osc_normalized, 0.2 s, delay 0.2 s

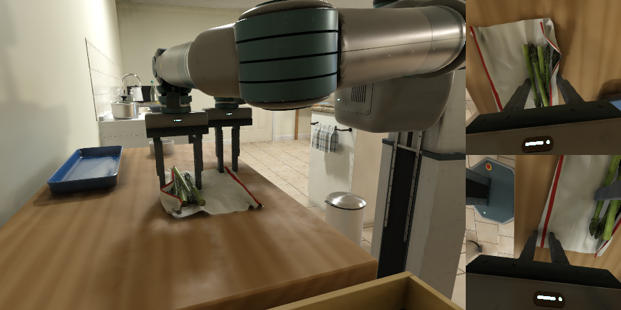R 478 0 13, 1 0 -100, 98 19 1, 30. L 597 140 16, 0 1 -100, 98 20 0, 68. Base. Camera 539 742 235, -10 -96 -24, -99 11 -2

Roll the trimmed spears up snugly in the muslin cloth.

[-0.024, -0.002, -0.006, 0.003, -0.005, 0.000, 0.35, 0.000, 0.000, 0.000, 0.000, 0.000, 0.000, -0.03, 0.000, 0.000, 0.000]
